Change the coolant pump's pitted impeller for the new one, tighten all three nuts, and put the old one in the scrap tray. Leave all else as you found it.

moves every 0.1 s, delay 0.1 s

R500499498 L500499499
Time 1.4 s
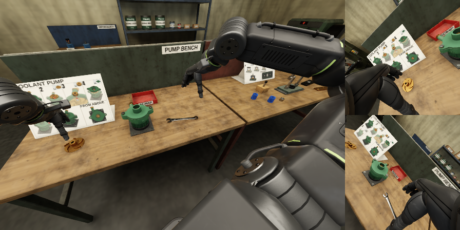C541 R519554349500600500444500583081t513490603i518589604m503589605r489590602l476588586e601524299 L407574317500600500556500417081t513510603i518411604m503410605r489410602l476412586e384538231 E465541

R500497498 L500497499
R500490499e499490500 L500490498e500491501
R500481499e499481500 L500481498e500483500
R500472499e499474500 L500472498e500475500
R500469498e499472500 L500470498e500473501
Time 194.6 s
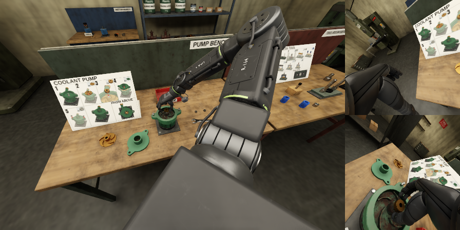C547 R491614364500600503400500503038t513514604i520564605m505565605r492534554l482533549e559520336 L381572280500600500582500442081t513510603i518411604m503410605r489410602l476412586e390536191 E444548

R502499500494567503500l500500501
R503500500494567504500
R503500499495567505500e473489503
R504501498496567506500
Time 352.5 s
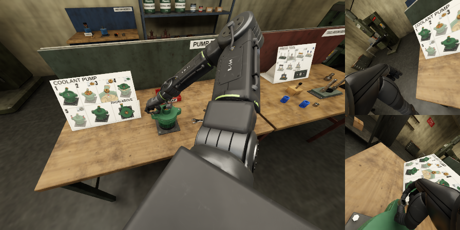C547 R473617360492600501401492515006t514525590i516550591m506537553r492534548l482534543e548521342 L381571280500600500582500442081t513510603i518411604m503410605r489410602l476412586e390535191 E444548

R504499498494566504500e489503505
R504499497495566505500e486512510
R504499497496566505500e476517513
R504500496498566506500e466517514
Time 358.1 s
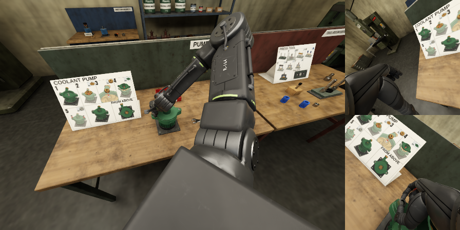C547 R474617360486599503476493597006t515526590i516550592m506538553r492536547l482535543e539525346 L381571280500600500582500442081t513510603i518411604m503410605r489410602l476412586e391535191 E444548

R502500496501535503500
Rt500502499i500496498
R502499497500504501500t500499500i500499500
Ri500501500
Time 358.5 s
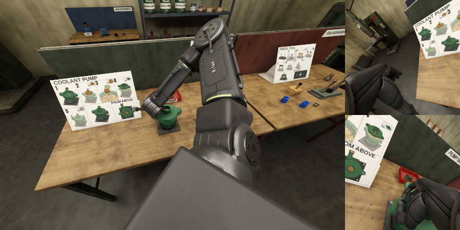C547 R475618360484598510516493598006t515526590i516551592m506538553r492536547l482535543e532526347 L381572280500600500582500442081t513510603i518411604m503410605r489410602l476412586e391535191 E444548

R501499498500498500500t499498500
R499499499500486498500t499497500i500501499
R498499500500465496500t500496500i500501499e527497496
R499499501501447495500t500496500i499506499m500499503r500500502l500498502e541494492
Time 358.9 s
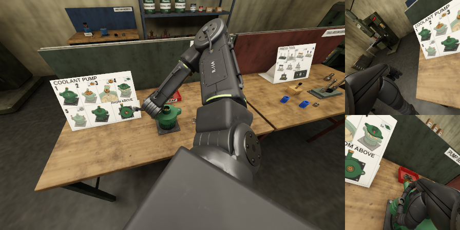C547 R475617360484598509512493599009t514524590i516553592m506538553r492536547l482535543e533526347 L381571280500600500582500442081t513510603i518411604m503410605r489410602l476412586e391535191 E444548

R499499500502437494500t500498501i498506500m500499506r500499503l500499502
R500499500504434494500i498504500m500499506r500498506l501498505e528484487
R499498499505433494500m500500505l500500503
R499498499506433495500m500500504r500500503l500500502
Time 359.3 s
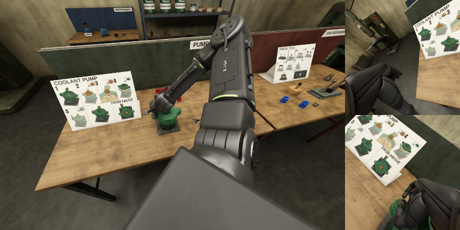C547 R473618360488599501449493586015t514520590i515559592m506536558r492535550l482534545e545523344 L381572280500600500582500442081t513510603i518411604m503410605r489410602l476412586e390535191 E444548

R500498499507433496500r500500502l500500501
R501499499507432497500r500500502l501499503
R502499499507432498500
R502499498507433500500
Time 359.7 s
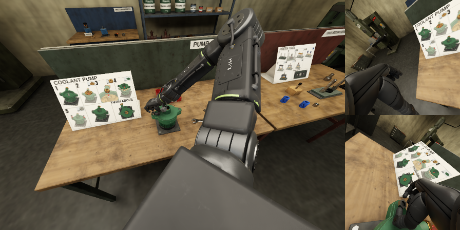C547 R473617360492600501403492525015t514520591i514559591m506536562r492534554l482533548e548521342 L381571280500600500582500442081t513510603i518411604m503410605r489410602l476412586e391535191 E444548

R502499498507433501500
R502499498507433503500
R502499498506433504500
R501499498505433506500
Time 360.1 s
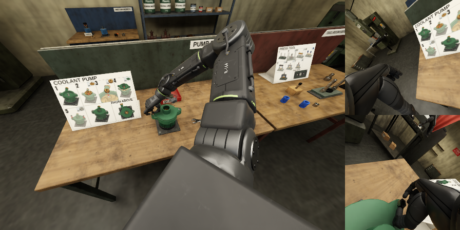C547 R473617360490599503415493448015t514520591i514559591m506536562r492534555l482533550e546528345 L381571280500600500582500442081t513510603i518411604m503410605r489410602l476412586e390535191 E444548

R501499498504433506500
R500500497502445506500
hold
Rt500505500i500495500
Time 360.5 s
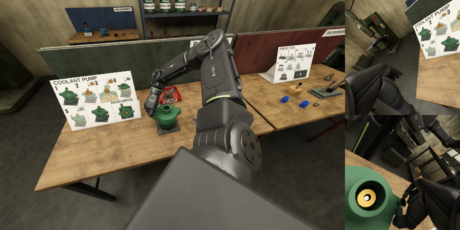C547 R473617359482598497479493402015t514520591i514559591m506536562r492534555l482533550e532534349 L381571280500600500582500442081t513510603i518411604m503410605r489410602l476412586e391535191 E444548

hold
R501498498500501500500
Rt501500500i500495500
R500499498500502500500t500497499i500495500
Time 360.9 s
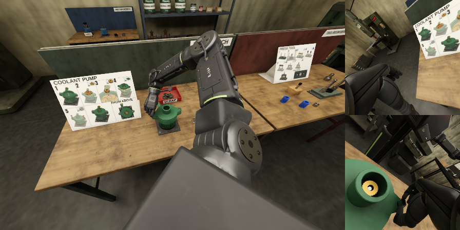C547 R473617359481598496485493401009t514524591i515554592m506536562r492534555l482533550e531534349 L381571280500600500582500442081t513510603i518411604m503410605r489410602l476412586e390535191 E444548

Ri501495500
Rt500498500
Rt500504499i500498498l500500499
Rt501508498i501495497m500500498r500500498l500500498
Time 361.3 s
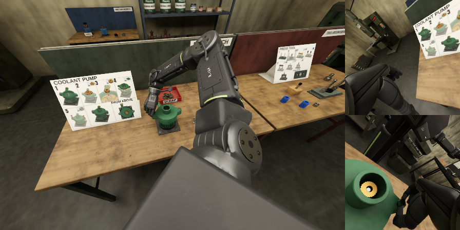C547 R473617359481598496484493402009t514521590i515550592m506536562r492534555l482533550e531534349 L381571280500600500582500442081t513510603i518411604m503410605r489410602l476412586e391535191 E444548

Rt501508497i501494496m500500497
Rt501506498r500500497l501500498
Rt500507498i501492497m500500497l501500498
R501499499500512498500t501508497i502491496m500500497r500500498
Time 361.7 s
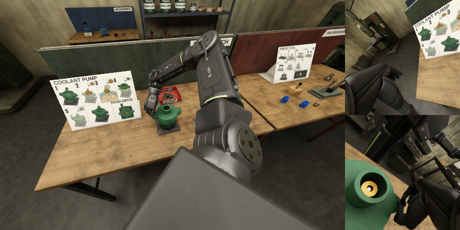C547 R473617359481598496484493402006t514525590i515550591m506536559r492534553l483533548e531534349 L381571280500600500582500442081t513510603i518411604m503410605r489410602l476412586e391535191 E444548

R501499499499532496500r500500498l500500498
R501499500498551495500t501509496i502490495m500500497r500500498l500500498
R501499500497561495500r500500498
R502499499495565495500m500500498r500500498l500500498
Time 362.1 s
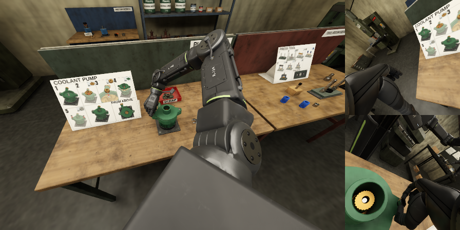C547 R473617359486599501448494415005t514525590i516550592m506536556r492534550l483533545e541532347 L381571280500600500582500442081t513510603i518411604m503410605r489410602l476412586e391535191 E444548

R502498499494566496500
R502498499493567498500m500501498r499501498l500501499
R502498499493567499500
R503499499493567500500
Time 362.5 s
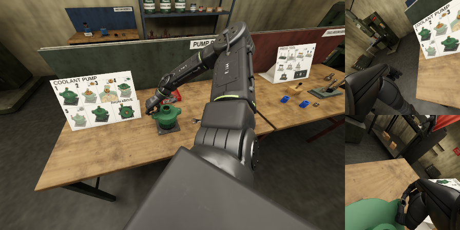C547 R473617360492600503406493466005t513526590i516549592m506537554r492534548l482533544e548527344 L381571280500600500582500442081t513510603i518411604m503410605r489410602l476412586e390535191 E444548

R503499499493567501500
R504499498493567502500
R504499498494567503500t503509496r500501499l500501499e488497503
R504499497495566504500e485506507
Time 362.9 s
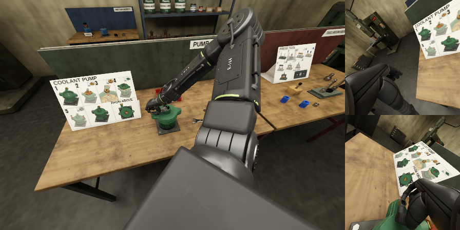C547 R473617360492600500410492543005t513526590i516549592m506537553r491534548l482534544e547520342 L381571280500600500582500442081t513510603i518411604m503410605r489410602l476412586e390535191 E444548

R504499497496566505500e480513511
R504499496497566506500e471517513
R503499496498566507500e460515513
R503499495500555506500
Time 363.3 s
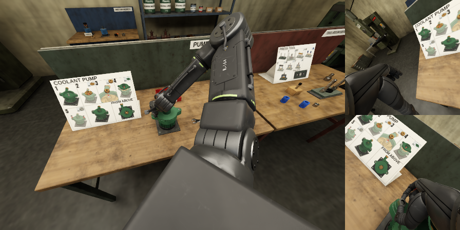C547 R474618360486599502466493594006t514525590i516550592m506537553r492535547l482535543e542524345 L381572280500600500582500442081t513510603i518411604m503410605r489410602l476412586e390535191 E444548

R502499495501535503500
Rt501504498i501494497
Rt499500500i500499500
R501499497500500500500t500499500i500501500
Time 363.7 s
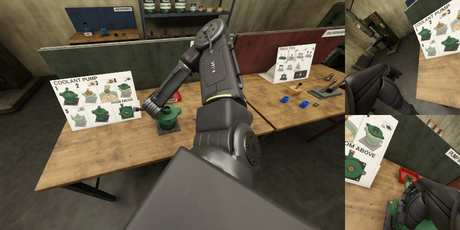C548 R475618360484598510515493599006t515526590i516550592m506537553r492535547l482535543e533527347 L381572280500600500582500442081t513510603i518411604m503410605r489410602l476412586e391535191 E444548

R501499497500498500500t500498500
R500500498500486499500t500497500i500501499
R499500500500466497500t500496500i500501499e528497496
R499499500501448494500t499495500i499506498m500499503r500500502l500500502
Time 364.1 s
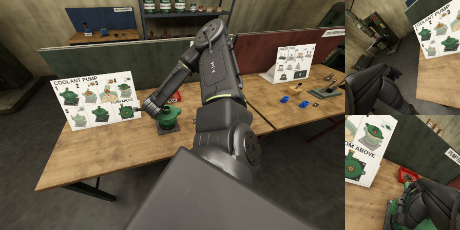C547 R475618360484598509512493599009t515524590i516553593m506537553r492535547l482535543e533527347 L381572280500600500582500442081t513510603i518411604m503410605r489410602l476412586e391535191 E444548

R499498500502438493500t499498500i498507498m500499506r500499503l500499503e537487488
R499498500504434494500i499504499m500499506r500499506l500499505e527483487
R499499500505433494500t500501500i499501500m500500505
R500499499506432495500i500499501m500500504
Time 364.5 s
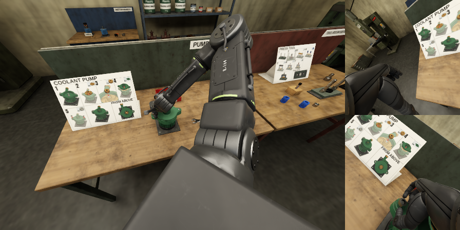C547 R473618360488599501450493586015t514520590i514559591m506536558r492534550l482534546e544523344 L381571280500600500582500442081t513510603i518411604m503410605r489410602l476412586e390535191 E444548

R501499498507432495500r500500502l500500501
R501498498507432497500r500500502l500500501
R501498498507432498500
R501499498507433500500
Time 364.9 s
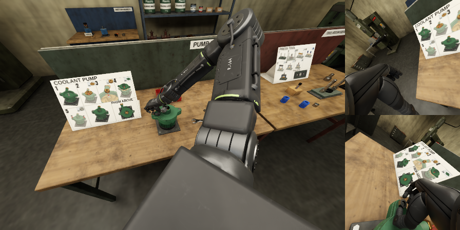C547 R473618360493600501403492524014t514521590i514558592m506536562r492534554l481534548e548521342 L381572280500600500582500442081t513510603i518411604m503410605r489410602l476412586e390535191 E444548

R502499498507433501500r500500501l501500501
R502499499507433503500
R502499499506433504500
R501499498505433506500l500499501
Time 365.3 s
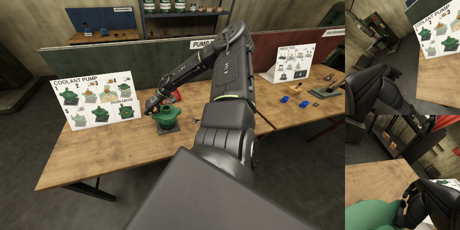C547 R473617359489599503420493440014t514521590i514558592m506536562r492534555l482534550e544530346 L381571280500600500582500442081t513510603i518411604m503410605r489410602l476412586e390535191 E444548

R501499497503433506500
R500499497502445506500
hold
R500499497t500505500i500495500
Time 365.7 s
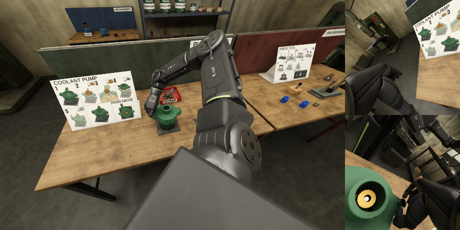C547 R473617359483598498474493404014t514521590i514558592m506536562r492534556l482533550e534533349 L381572280500600500582500442081t513510603i518411604m503410605r489410602l476412586e391535191 E444548

hold
R502499498500501500500i501495500
R501500499t500498500i500495500
R500500498500502500500i501495500
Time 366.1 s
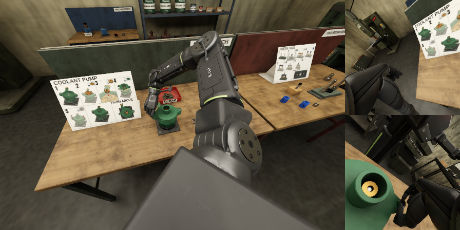C547 R473617359481598496485493401009t514523591i515554592m506536562r492534556l482533550e531534349 L381571280500600500582500442081t513510603i518411604m503410605r489410602l476412586e390535191 E444548

Ri501495500
Ri500499500
Rt501504499i501497498r500500499l500500499
Rt501509497i501494496m500500498r500500497l501500498
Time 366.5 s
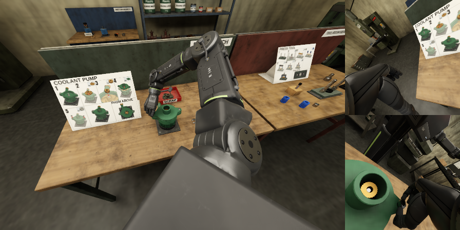C547 R473618358481598496484493402009t514521591i515549592m506536562r492534556l482533550e532534349 L381571280500600500582500442081t513510603i518411604m503410605r489410602l476412586e391535191 E444548

Rt501511496i501491494m500500497
R500499499500504499500l501500498
R500498499499522497500t501509496i502490495m500500497r500500498l501500498
R500498500499542495500m500500497r500500498
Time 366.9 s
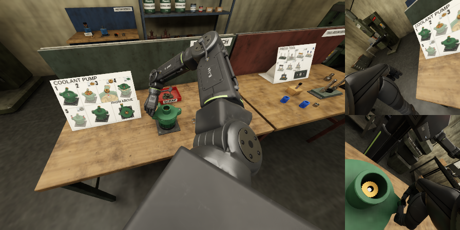C547 R473618359482598497481493402005t514525590i515549591m506536559r492534553l483533548e533534349 L381572280500600500582500442081t513510603i518411604m503410605r489410602l476412586e391535191 E444548

R501498500497557495500r500500498l500500498
R501499500496564495500m500500497r500500498l500500498
R501499500494566496500
R501499500493566497500m500500498r500500498l500500498
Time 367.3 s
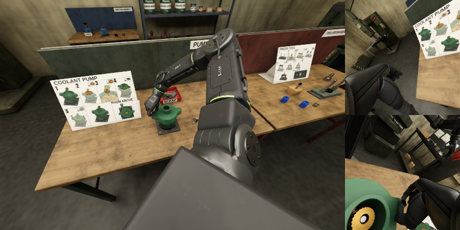C547 R473618360489599503426494434005t514525590i515549592m506536556r492534550l482533546e546530346 L381571280500600500582500442081t513510603i518411604m503410605r489410602l476412586e390535191 E444548

R502499500493566498500
R502499500493566499500i502489494m500501498r500501498l500501499
R503499500493567500500
R503499499493567502500
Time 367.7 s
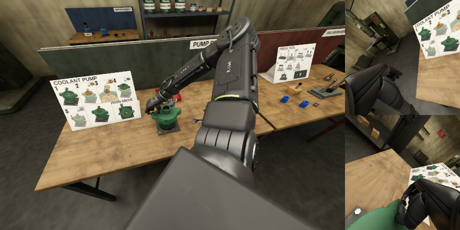C547 R473618360493600502400493495005t514525590i515549592m506537554r492534549l482533544e548524343 L381571280500600500582500442081t513510603i518411604m503410605r489410602l476412586e390535191 E444548

R504499499494566503500e488491500
R504499498494566504500r500501499l500501499e485499504
R504499497495566504500e480508508
R503499497496566505500e475515512
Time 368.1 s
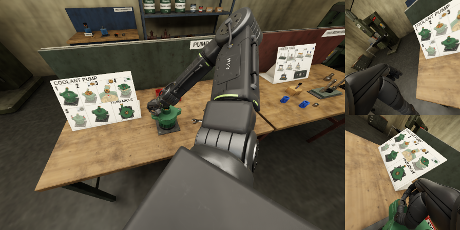C547 R473618360489599500426492567005t514525590i515549592m506537553r492535548l482534544e546521342 L381572280500600500582500442081t513510603i518411604m503410605r489410602l476412586e390535191 E444548

R503499496498566506500e465516513
R503499495499562506500e456514511
R502499495500545504500
R502499496500525502500t500506497i501492496
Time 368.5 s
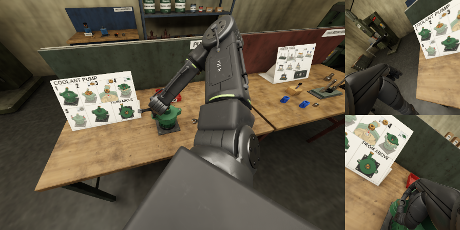C547 R474618360484599506495493600005t514525590i515549592m506537553r492535547l482535543e536525346 L381572280500600500582500442081t513510603i518411604m503410605r489410602l476412586e391535191 E444548

R502499496500509501500t500502500i500497499
R501499497500501500500t500499500i501500500
R501499497500498500500t500498500i500501500
R500499498500494500500t500497500i500501499
